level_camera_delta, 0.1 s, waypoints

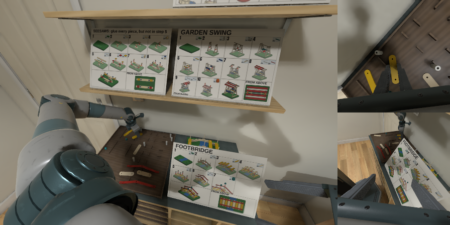R 272 397 123, -53 71 47, 66 0 75, 113. L -250 714 674, 4 97 24, 65 15 -75, 21. Base. Head 42 36. Camera 741, 0 59 81, 100 0 0

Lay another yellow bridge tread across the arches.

R500500500500500499500 L503481495501499500494 B500500500 E495501
